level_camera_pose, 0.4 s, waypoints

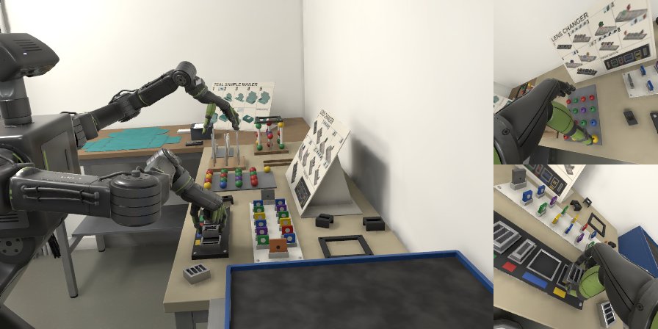R -127 505 1082, 0 100 0, 100 0 2, 24, tips 15 20 124, 15 73 125, 7 45 63, -10 43 56, -22 41 51. L -108 317 1472, 0 100 -1, -91 0 -41, 96, tips 15 12 123, 21 -106 124, 4 -106 125, -13 -107 122, -28 -104 102. Base. Camera 558, -2 29 96, 100 6 0
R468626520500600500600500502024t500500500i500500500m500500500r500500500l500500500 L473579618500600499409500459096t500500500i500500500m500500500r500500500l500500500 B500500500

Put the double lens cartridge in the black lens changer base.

R468629521500600500600500502009t501521495i503479495l501499501 L473579618500600500409500459096
